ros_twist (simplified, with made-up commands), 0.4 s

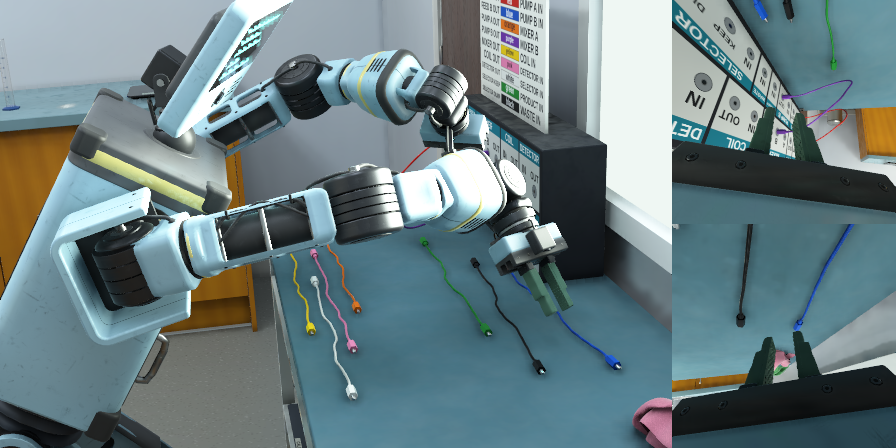R 696 -250 936, 28 -59 -76, 90 44 -1, 24. L 658 148 1065, 32 56 -76, -85 52 2, 24. Base. Camera 219 -1559 1540, 10 94 -32, 99 -13 -6

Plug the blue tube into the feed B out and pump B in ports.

right_twist: {linear: {x: 0.000, y: 0.001, z: -0.001}, angular: {x: 0.00, y: 0.00, z: 0.00}}
right_gripper: {position: 0.024}
left_twist: {linear: {x: 0.000, y: 0.000, z: 0.000}, angular: {x: 0.00, y: 0.00, z: 0.00}}
left_gripper: {position: 0.024}
cmd_vel: {linear: {x: 0.000, y: -0.089}, angular: {z: -0.001}}
